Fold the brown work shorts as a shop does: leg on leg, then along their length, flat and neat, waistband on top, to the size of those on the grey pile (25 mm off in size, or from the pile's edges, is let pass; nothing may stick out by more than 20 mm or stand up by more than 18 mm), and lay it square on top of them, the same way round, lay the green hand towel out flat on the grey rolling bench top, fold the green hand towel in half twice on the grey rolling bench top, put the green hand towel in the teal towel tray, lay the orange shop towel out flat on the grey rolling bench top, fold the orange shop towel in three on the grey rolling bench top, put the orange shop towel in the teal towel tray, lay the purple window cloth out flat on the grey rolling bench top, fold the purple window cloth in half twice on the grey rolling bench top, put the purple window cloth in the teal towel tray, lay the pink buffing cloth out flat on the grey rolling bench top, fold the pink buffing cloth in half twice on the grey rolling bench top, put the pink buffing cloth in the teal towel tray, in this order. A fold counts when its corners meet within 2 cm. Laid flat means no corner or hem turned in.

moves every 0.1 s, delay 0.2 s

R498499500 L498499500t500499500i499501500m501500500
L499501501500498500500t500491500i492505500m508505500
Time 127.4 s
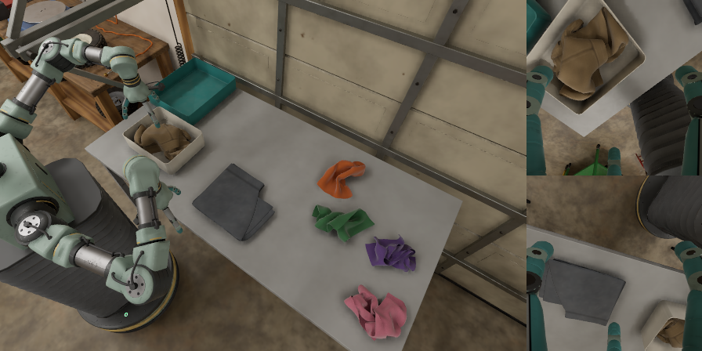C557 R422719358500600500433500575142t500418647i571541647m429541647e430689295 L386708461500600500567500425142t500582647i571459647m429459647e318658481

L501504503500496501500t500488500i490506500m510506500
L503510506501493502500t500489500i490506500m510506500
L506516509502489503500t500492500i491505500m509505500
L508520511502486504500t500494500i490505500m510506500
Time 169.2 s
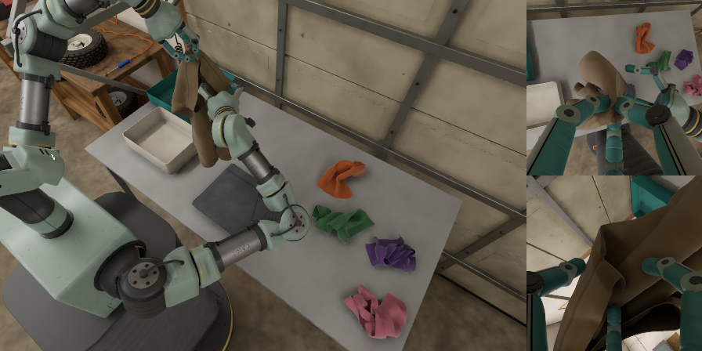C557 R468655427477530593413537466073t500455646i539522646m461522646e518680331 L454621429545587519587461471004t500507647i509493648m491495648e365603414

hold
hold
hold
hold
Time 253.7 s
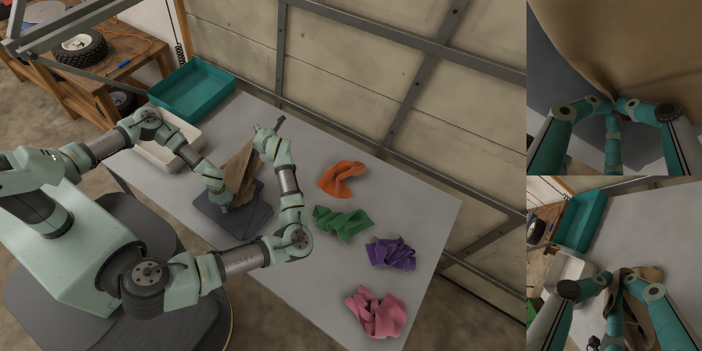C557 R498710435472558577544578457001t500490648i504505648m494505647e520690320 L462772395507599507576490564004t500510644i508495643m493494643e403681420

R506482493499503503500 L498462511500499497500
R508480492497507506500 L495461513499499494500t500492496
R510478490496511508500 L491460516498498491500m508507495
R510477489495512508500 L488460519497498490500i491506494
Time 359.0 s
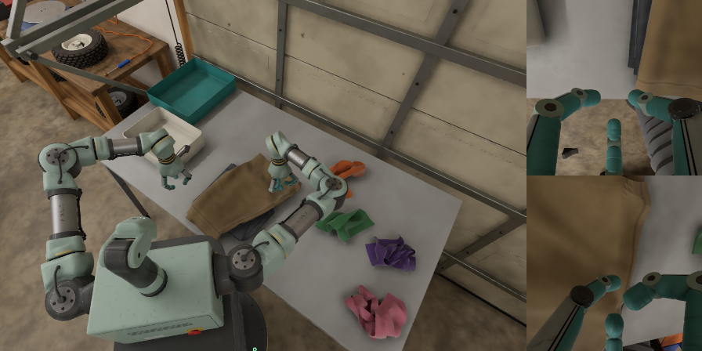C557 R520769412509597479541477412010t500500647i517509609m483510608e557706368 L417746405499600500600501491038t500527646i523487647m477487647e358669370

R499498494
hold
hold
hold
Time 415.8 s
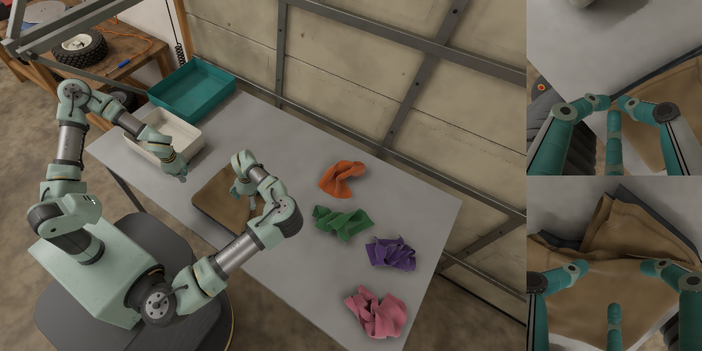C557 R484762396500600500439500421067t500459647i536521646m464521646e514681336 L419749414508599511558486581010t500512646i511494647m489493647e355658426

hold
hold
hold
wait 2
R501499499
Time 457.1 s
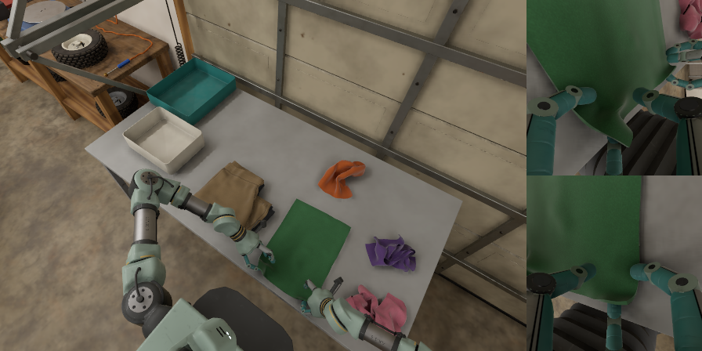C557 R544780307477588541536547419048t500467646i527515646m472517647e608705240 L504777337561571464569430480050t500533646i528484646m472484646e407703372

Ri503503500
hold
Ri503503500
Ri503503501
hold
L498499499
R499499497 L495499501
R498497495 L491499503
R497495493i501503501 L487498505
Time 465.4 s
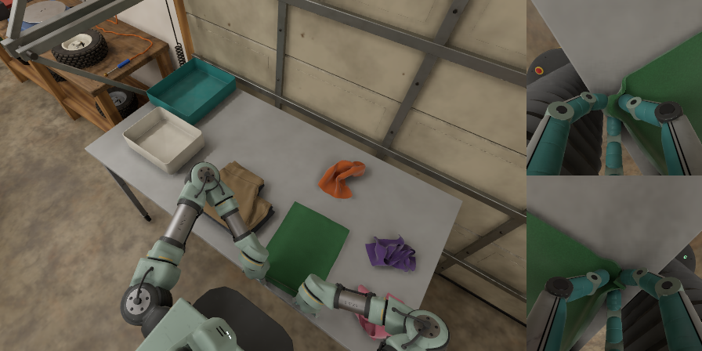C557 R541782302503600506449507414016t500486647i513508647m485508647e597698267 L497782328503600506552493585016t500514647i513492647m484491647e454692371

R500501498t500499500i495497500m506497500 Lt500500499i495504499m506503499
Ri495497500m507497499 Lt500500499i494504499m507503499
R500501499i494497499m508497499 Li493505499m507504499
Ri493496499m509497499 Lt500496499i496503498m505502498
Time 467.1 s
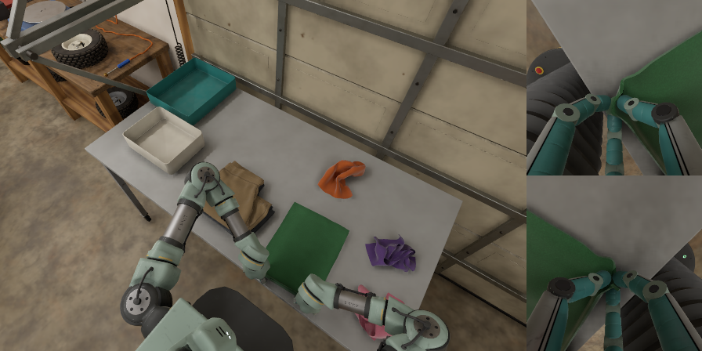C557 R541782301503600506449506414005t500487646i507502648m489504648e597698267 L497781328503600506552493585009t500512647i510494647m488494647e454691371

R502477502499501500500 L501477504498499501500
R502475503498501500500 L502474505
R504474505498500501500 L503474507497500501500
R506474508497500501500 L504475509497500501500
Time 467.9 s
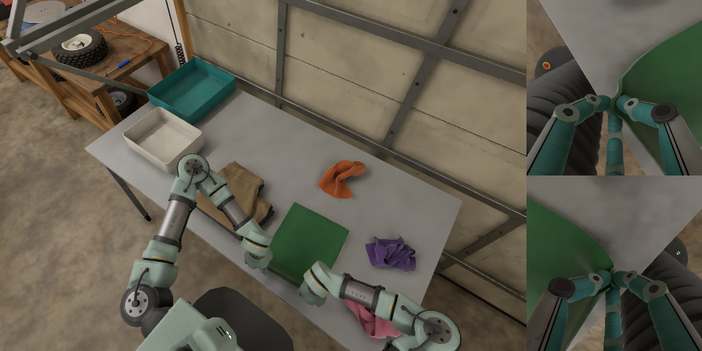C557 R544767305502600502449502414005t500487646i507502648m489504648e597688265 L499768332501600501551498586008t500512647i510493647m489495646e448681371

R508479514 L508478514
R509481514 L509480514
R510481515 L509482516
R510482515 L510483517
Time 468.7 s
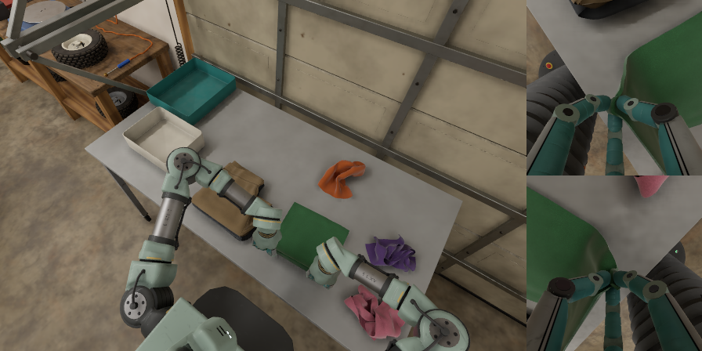C557 R550753317500600500449500414005t500487646i507502648m489504648e595678265 L506753343500600500551501586008t500512647i510493647m489495646e444672370

R503495504 L502496503
hold
hold
R500499499
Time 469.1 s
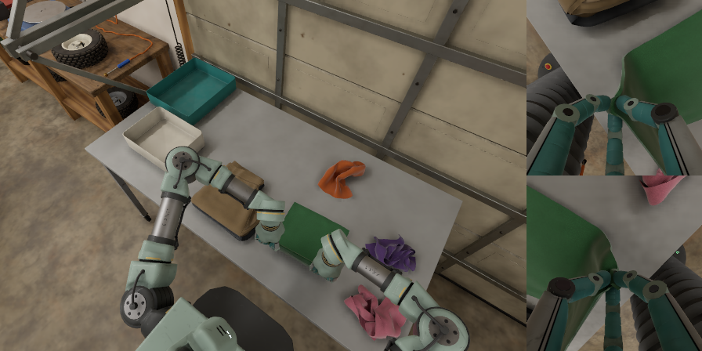C557 R552751320500600500449500414005t500487646i507502648m489504648e595677266 L508751346500600500551501586008t500512647i510493647m489495646e445671369

hold
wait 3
B507501500
B518502500
B530502499
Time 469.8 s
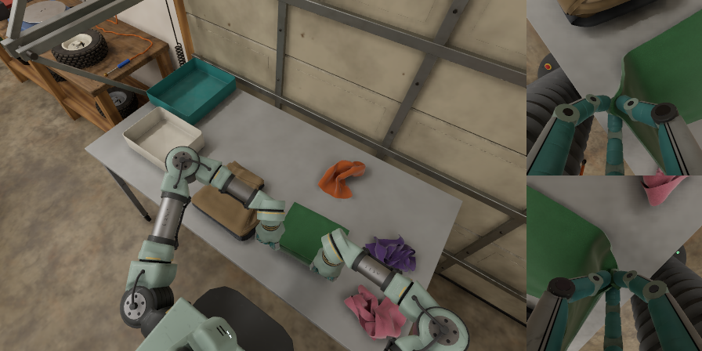C557 R552751320500600500449500414005t500487646i507502648m489504648e595677266 L508751346500600500551500586008t500512647i510493647m489495646e445671369

R502502504499500500500 B538503499
L502502503 B542503500
B540503500
R498498496 L497498497 B532502500
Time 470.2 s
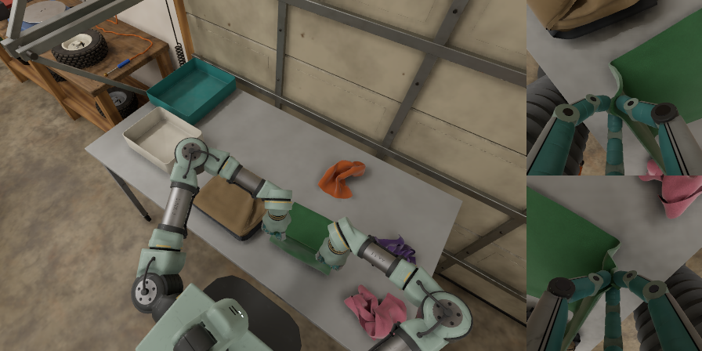C557 R560751333500600500449500414005t500487646i507502648m489504648e602677279 L516751360499600500551501586008t500512647i510493647m489495646e453671382

B520502500
hold
hold
hold
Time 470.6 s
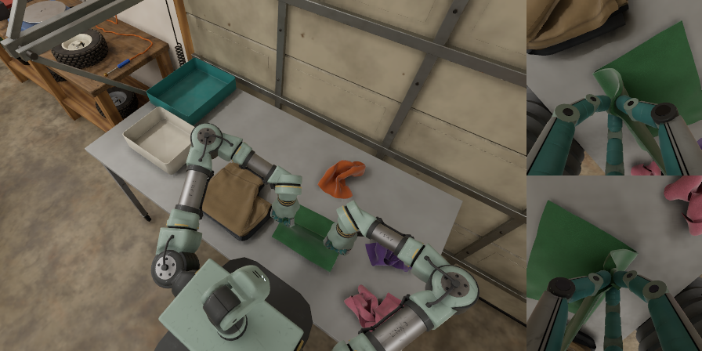C557 R565751341500600500449500414005t500487646i507502648m489504648e607677286 L521751368499600499551501586008t500512647i510493647m489495646e457671390

hold
hold
hold
hold
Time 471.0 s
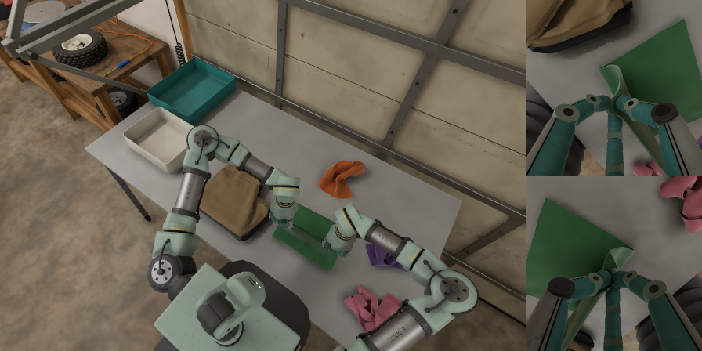C557 R565750340501600500449500414005t500487646i507502648m489504648e607677286 L520751366500600500551500586008t500512647i510493647m489495646e457671390

hold
hold
hold
hold
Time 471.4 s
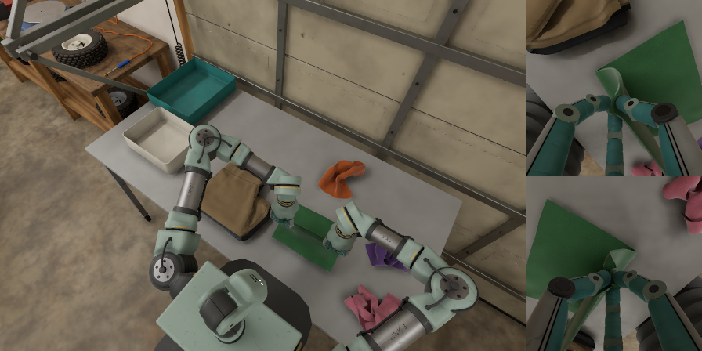C557 R565751340500600500449500414005t500487646i507502648m489504648e607677286 L520751367500600500551500586008t500512647i510493647m489495646e457671390

R500499500 L500499500
hold
L499499499
hold
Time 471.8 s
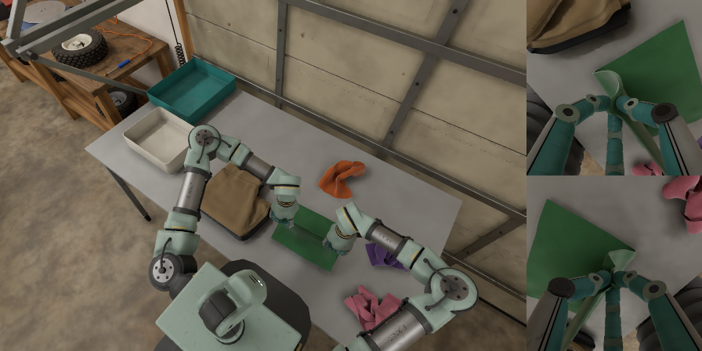C557 R565751340500600500449500414005t500487646i507502648m489504648e607677286 L520751367500600500551500586008t500512647i510493647m489495646e457671390

hold
hold
hold
hold
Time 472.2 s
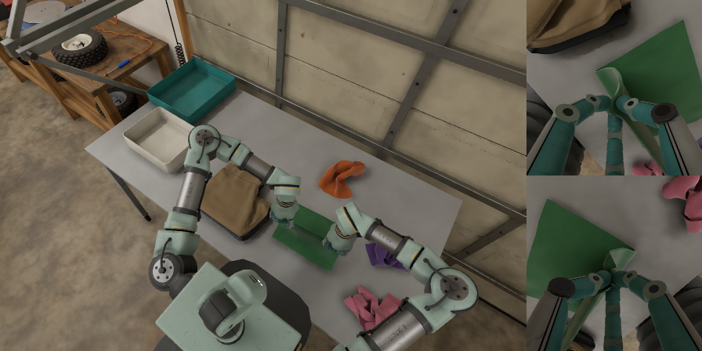C557 R565750340500600500449500414005t500487646i507502648m489504648e607677286 L520751367500600500551500586008t500512647i510493647m489495646e457671390

hold
hold
hold
R501499501 L501499503
R503500505499500501500 L504500507499500500500
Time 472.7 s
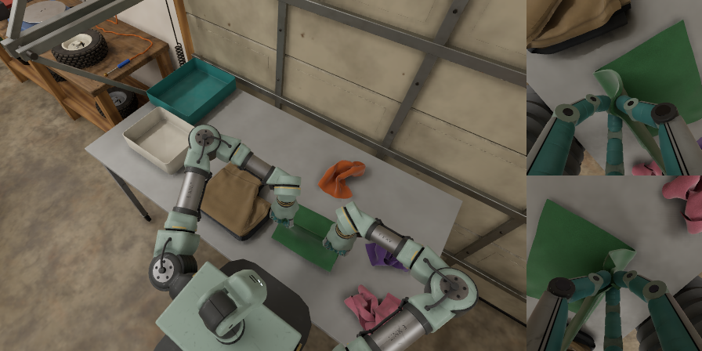C557 R565751340500600500449500414005t500487646i507502648m489504648e607677286 L520751367500600500551500586008t500512647i510493647m489495646e457671390

R505501511498500501500 L507502513498500501500
R508502515498500501500 L509503516498500502500
R510504519498500501500 L511504520497500502500
R512505521497500502500 L512505521497500502500
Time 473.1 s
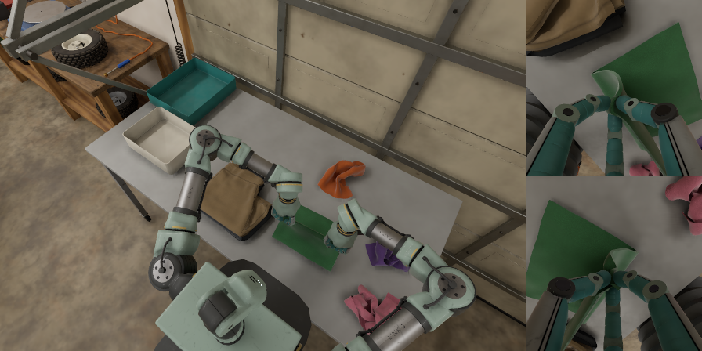C557 R566751344499600498449498414005t500487646i507502648m489504648e606678289 L522752371498600498551503586008t500511647i510493647m489495646e458672390

R511507522496500502500 L512507522497500501500
R511509521497500502500 L512509521497500501500
R510511520497500502500 L511511521497500502500
R511512519497500502500 L511513520497500502500
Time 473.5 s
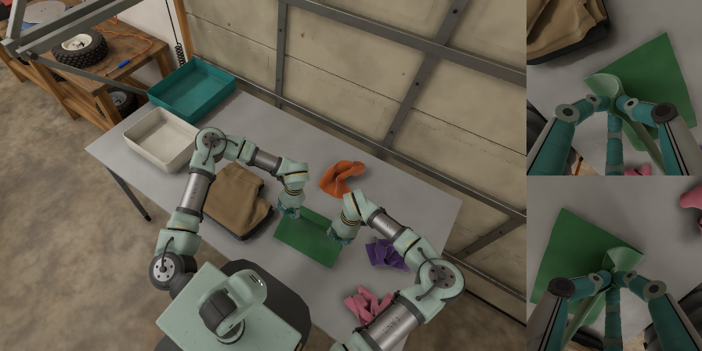C557 R570754352497600493449493414005t500487646i507502648m489504648e603680294 L527754379496600494551507586008t500511647i510493647m489495646e462675390

R511514518497500502500 L511514520497500502500
R512515517497500502500 L511516519497500502500
R510517516498500502500 L510517517
R509518516498500502500 L508519514498500501500
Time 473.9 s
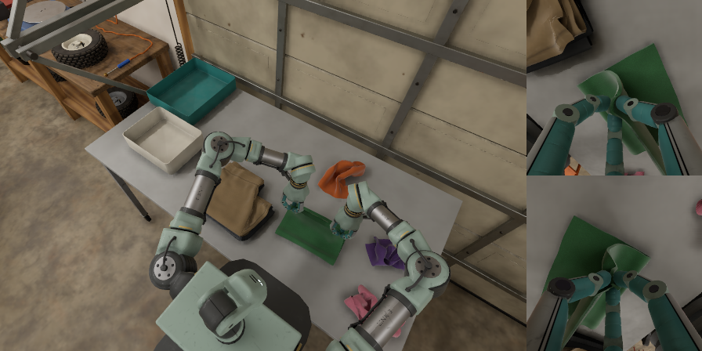C557 R574759358494599490449488415005t500487646i507502648m489504648e600683298 L531759386494599490551512585008t500511647i510493647m489494646e466679390

R509520514498500501500 L507520512498499501500
R509522513498500501500 L507521511497499501500
R508523511498500501500 L508522510498500501500
R506522510498500501500 L507522510498500501500
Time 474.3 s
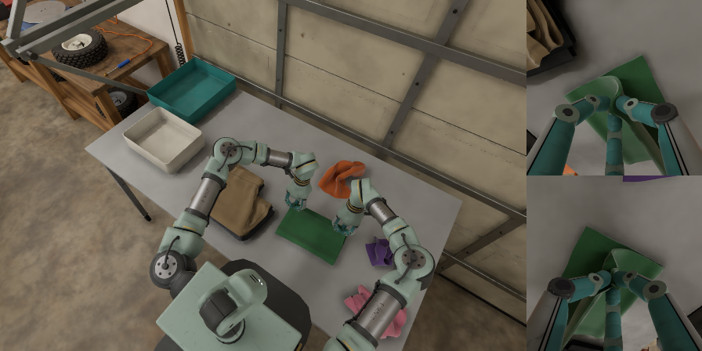C557 R578766364492599486450484415005t500487646i507502648m489504648e596689304 L534767391492599486550516585008t500511647i510493647m489494646e471685390

R505521508498500501500 L506521508498500502500
R504519506498500501500 L503519507
R503515503 L502514504499500501500
R502511502 L501510502
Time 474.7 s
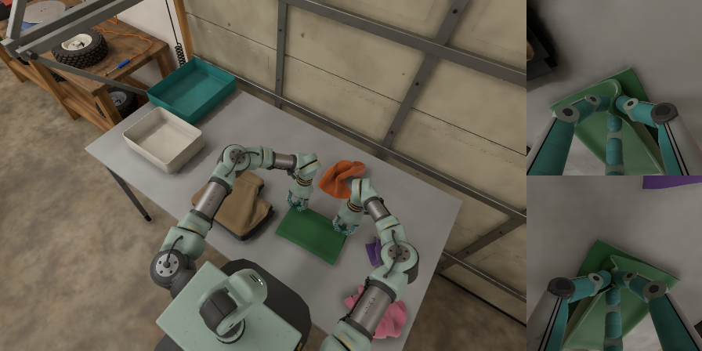C557 R580774368490598483450480416005t500487646i507502648m489504648e591696309 L537775395490598483550520584008t500511647i510493647m489494646e477692389

hold
L500502499
L499500499500500500500
R499500498
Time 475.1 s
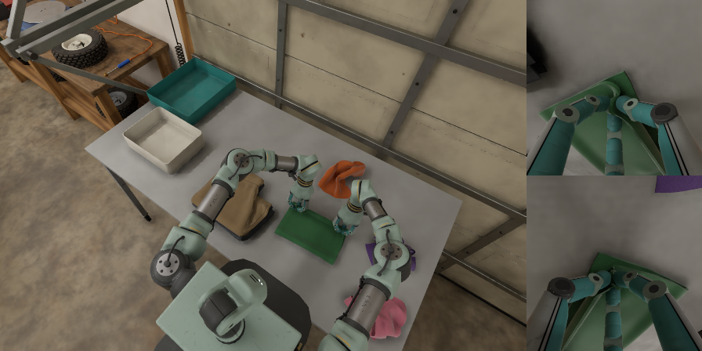C557 R581778369489598482450480416005t500487646i507502648m489504648e588700312 L537779396490598482550521584008t500511647i510493647m489494646e479696388

hold
R499499498 L499498499
R498495497 L498494498
R497490495 L497490495501500499500
R495484491502500499500 L495483492502500499500
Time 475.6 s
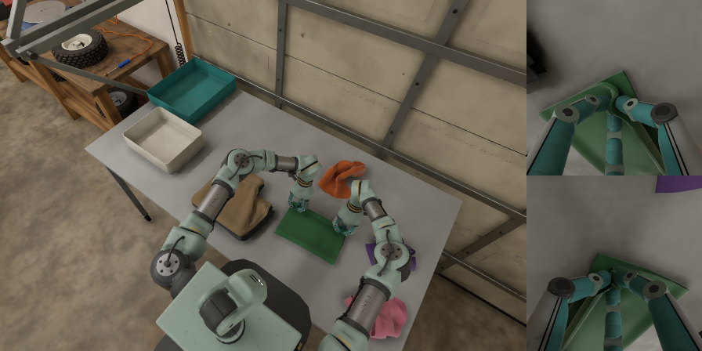C557 R581778369489598483450480416005t500487646i507502648m489504648e589700311 L537779396489598482550521584008t500511647i510493647m489494646e479696388

R493479488503500498500 L494477489503500499500
R491474484503500498500 L492472487503500498500
R490471482503500498500 L491472483503500498500
R489471481504500498500 L489473481503500498500
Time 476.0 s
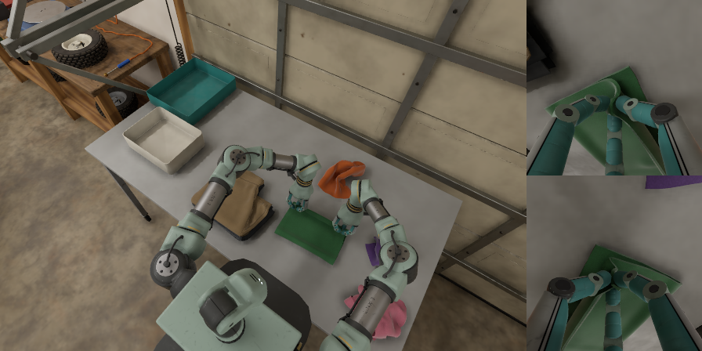C557 R579773367491598485450482415005t500487646i507502648m489504648e594694307 L536773394491598485550518585008t500511647i510493647m489494646e475690389

R488473481504500498500 L488473479504500498500
R487476479504500497500 L486474477505500497500
R486477478504500497500 L485475476505500497500
R485478476505500497500 L485478475505500497500
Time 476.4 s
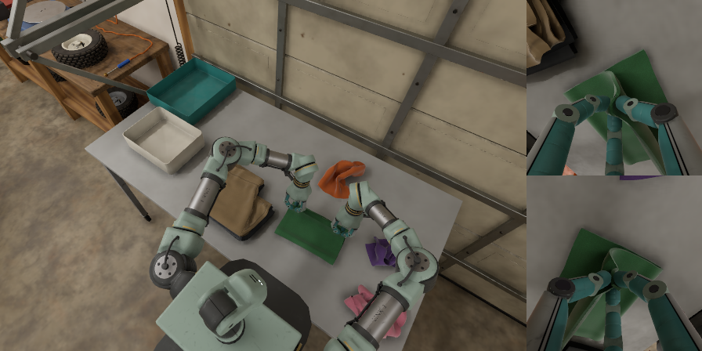C557 R575763360494599490450488414005t500487646i507502648m489504648e600686300 L532763387494599489551512585008t500511647i510493647m489494646e467682390

R484479475505500498500 L485480476504500497500
R485483475504500498500 L485483476504500497500
R487485477504500498500 L486486479504500498500
R490489481503500498500 L488490482503500498500
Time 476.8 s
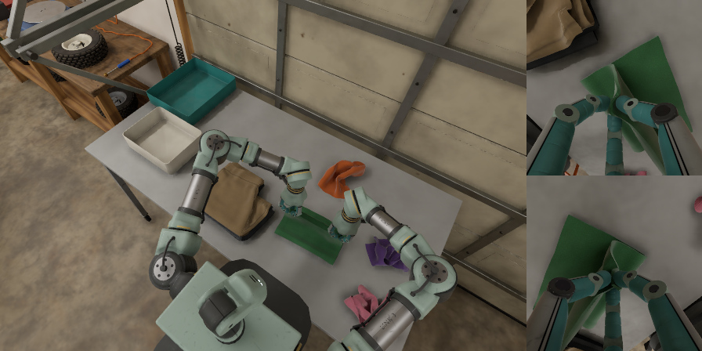C557 R570756352498600496449495414005t500487646i507502648m489504648e604680293 L527756379498600496551505586008t500511647i510493647m489494646e461675391

R492491486 L491493487502500499500
R495495491501500499500 L494496492
hold
hold
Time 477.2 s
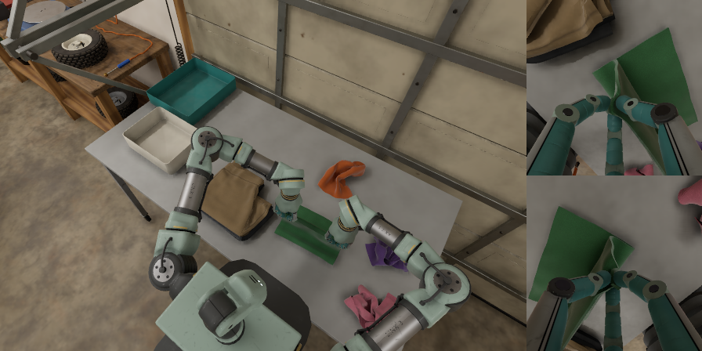C557 R567752346500600500449500414005t500487646i507502648m489504648e606678289 L523752373500600500551500586008t500511647i510493647m489495646e458673390

hold
hold
hold
R501501501499500501500 L501501502
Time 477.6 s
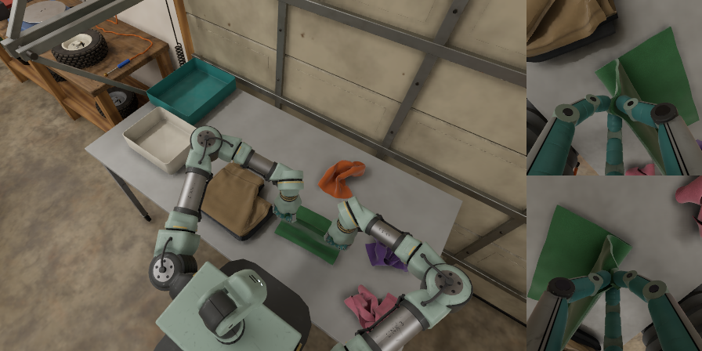C557 R567752346500600500449500414005t500487646i507502648m489504648e606678289 L523752373500600499551500586008t500511647i510493647m489495646e458673390

R503503505498500501500 L503503505499500501500
R506507510497501502500 L506507510497500502500
R508510514496501502500 L508509512496500503500
R509513516495500503500 L509512515495500503500
R509514518494500503500 L509513516494500503500
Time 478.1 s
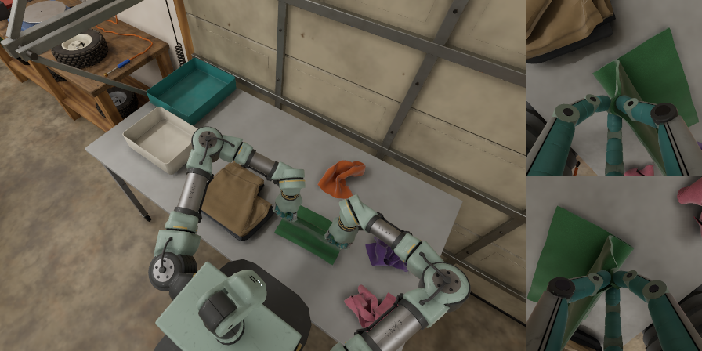C557 R568754348498600497449497414005t500487646i507502648m489504648e605680291 L525754375498600497551503586008t500511647i510493647m489495646e460675391

R509516517494500504500 L509514517494500503500
R509517516495500503500 L509515516495500503500
R509518514496500503500 L510516515496500503500
R509518513496500502500 L510518513496500503500
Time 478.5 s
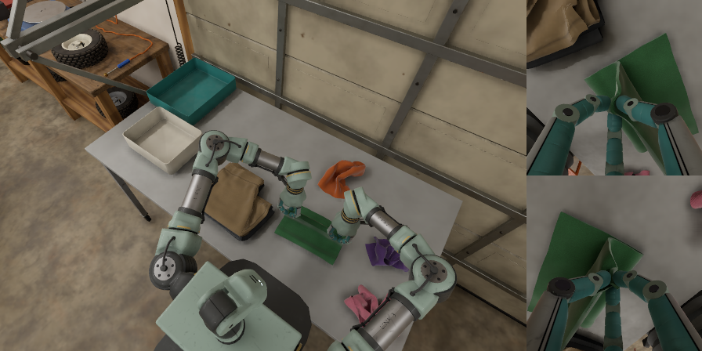C557 R571759354494599491449489415005t500487646i507502648m489504648e602683296 L528759380495599490551511585008t500511647i510493647m489494646e463679391

R510519512496500503500 L508519513496500502500
R509519512496500502500 L507521513496500502500
R508519511496500502500 L506521512496500502500
R506519509496500502500 L505521510496500503500
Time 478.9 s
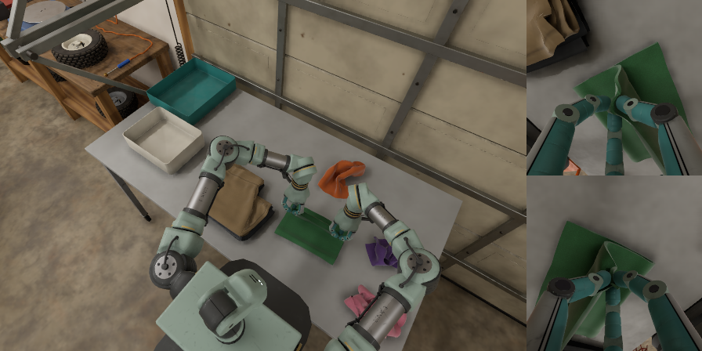C557 R575767360490598484450481416005t500487646i507502648m489504648e597691304 L531766386491598484550518584008t500511647i510493647m489494646e470686390

R505520507496500503500 L504520507496500503500
R505519506497500502500 L504519505497500502500
R503516504497500502500 L504515503497500501500
R501511502 L502511501498500501500
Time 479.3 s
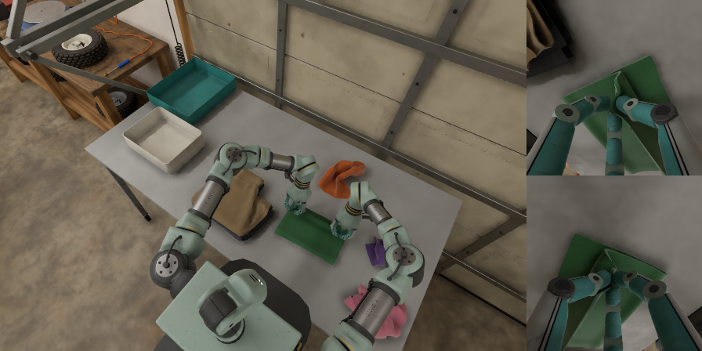C557 R577775363487597479450475417005t500487646i507502648m489504648e592697309 L533775390487597478550525583008t500511647i510493647m489494646e476693389

R500506500 L501505500
hold
hold
hold
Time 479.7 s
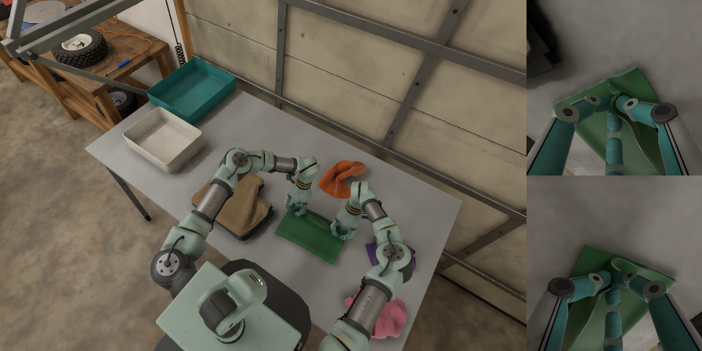C557 R578778365485596476451472418005t500487646i507502648m489504648e589700311 L534779391486596476549528582008t500511647i510493647m489494646e478696388

R498494496 L498493497
R496488495 L496487495
R494479491 L494479492
R492473488 L492474490
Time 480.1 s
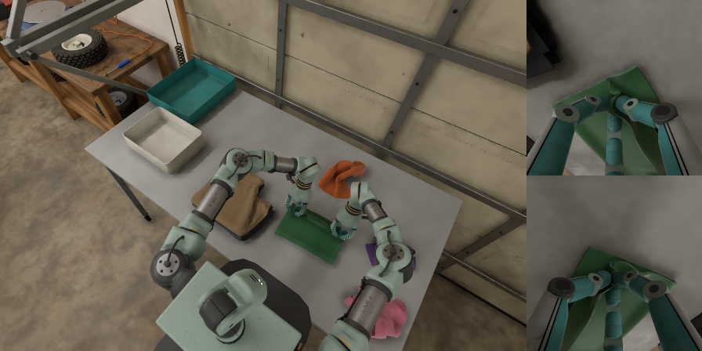C557 R578777364486596477451472417005t500487646i507502648m489504648e590699310 L534777391486596476549527582008t500511647i510493647m489494646e478695388

R491468485499500500500 L490469487
R489466484 L489467484
R488465481500500499500 L487465481
R487465480 L487464480
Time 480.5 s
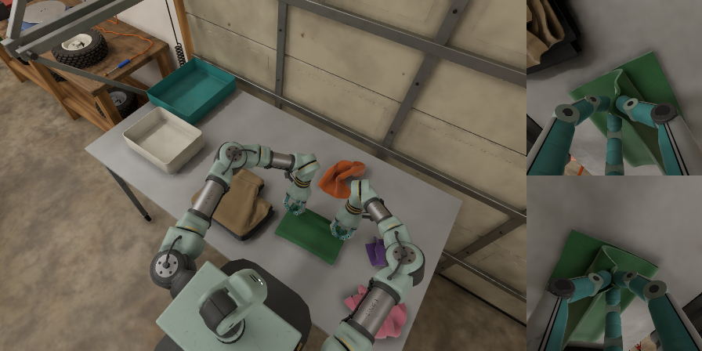C557 R575768360486596476451472418005t500487646i507502648m489504648e593693307 L532769387486596477549527583008t500511647i510493647m489494646e474690389

R486466477501500499500 L487464478501499500500e487474499
R485469475 L488466477
R485473473501500500500 L486470475502500500500
R485477471501500499500 L484475473
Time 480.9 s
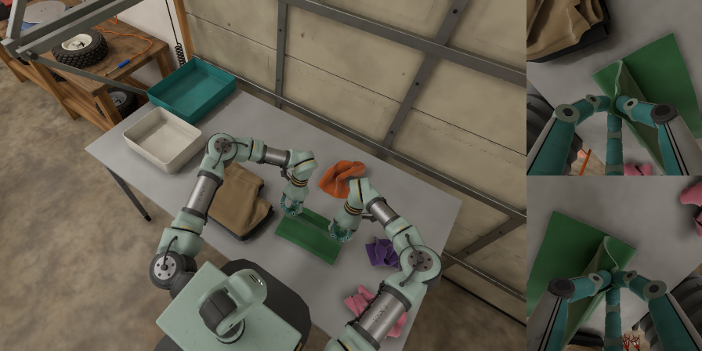C557 R571756353487597477450474417005t500487646i507502648m489504648e598684302 L527756380487597477549526583008t500511647i510493647m489494646e468680390

R483484469502500499500 L481485469502500499500
R480492466502500499500 L479495465502500498500
R479500465502500499500 L478503463502500498500
R478505465502500499500 L479506463502500499500
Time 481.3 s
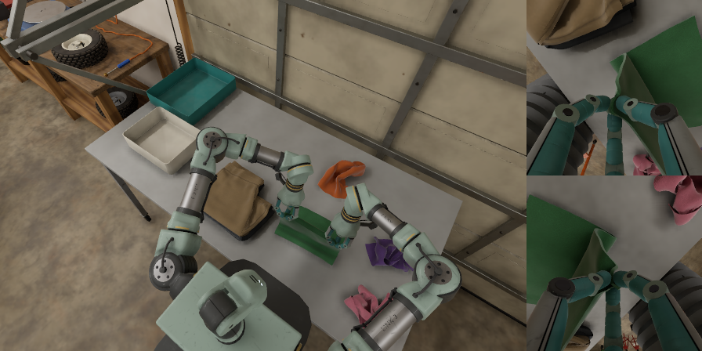C557 R564749341489597480450477417005t500487646i507502648m489504648e603678292 L521749369488597480549523584008t500511647i510493647m489494646e460673390

R480511467 L480510465
R481515469 L481513468
R483519473 L484516473
R484520477 L486518478
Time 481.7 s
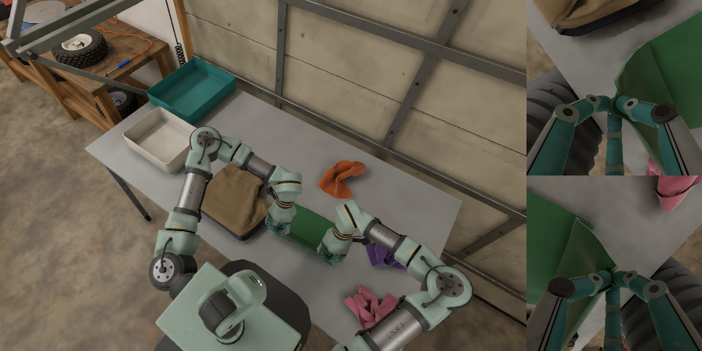C557 R557753329490598482450479416005t500487646i507502648m489504648e607680288 L514752356489598482550521584008t500511647i510493647m489494646e457674391

R488518482 L489518484
R492513487 L492515488
R496507493 L495509493
hold
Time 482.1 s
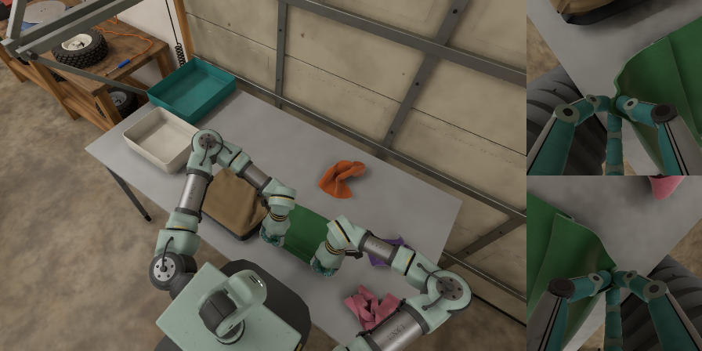C557 R553759323489598482450479416005t500487646i507502648m489504648e608684287 L510758350489598482550521584008t500511647i510493647m489494646e458678392

hold
hold
hold
hold
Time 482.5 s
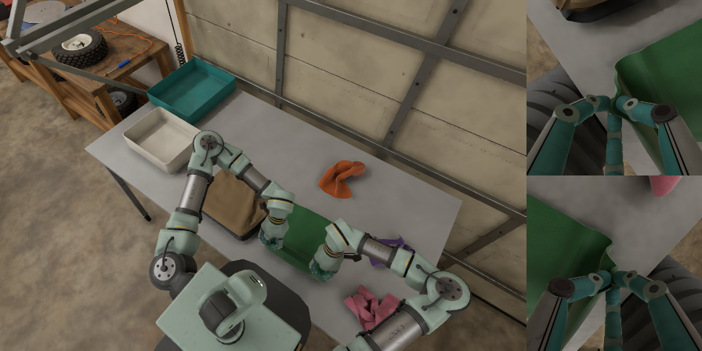C557 R552760322489598482450479416005t500487646i507502648m489504648e609686287 L509760349489598482550521584008t500511647i510493647m489494646e458680392

R500499499
L500500500
R500499500
R500499500
hold
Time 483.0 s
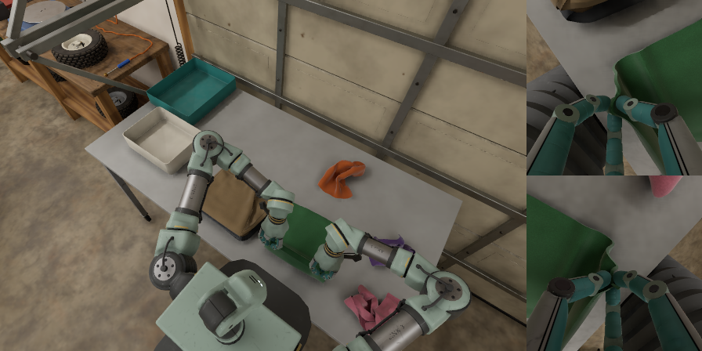C557 R552760322489598482450479416005t500487646i507502648m489504648e609686287 L509760349489598482550521584008t500511647i510493647m489494646e458680392

hold
R501494501 L500494501
R502488504 L501490503
R505482508 L504483508
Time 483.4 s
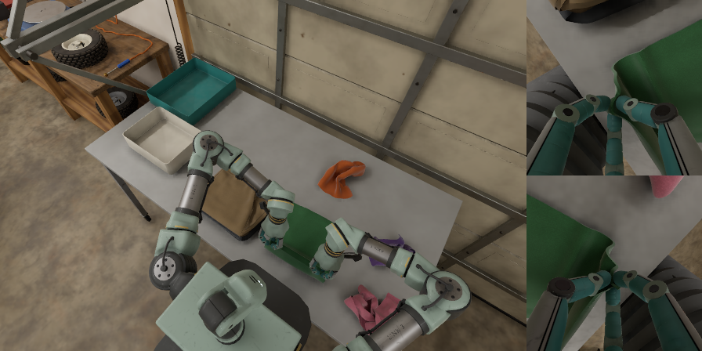C557 R552760322489598481450479416005t500487646i507502648m489504648e609686287 L509760349489598482550521584008t500511647i510493647m489494646e458680392

R507479511499500500500 L505479511499500500500
R509477515 L508476515
R511477519499500501500 L509477519498500500500
R513483523498500501500 L512482523498500501500
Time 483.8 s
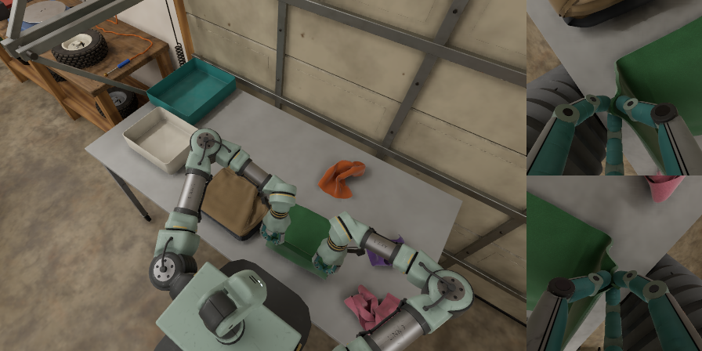C557 R554754326489598481450478416005t500487646i507502648m489504648e608682287 L511754352489598481549522584008t500511647i510493647m489494646e457677392

R515489526498500502500 L513489525497500502500
R515500527497500502500 L514499526497500502500
R516508526496500502500 L514508525496500503500
R515515524495500502500 L513516523496500503500
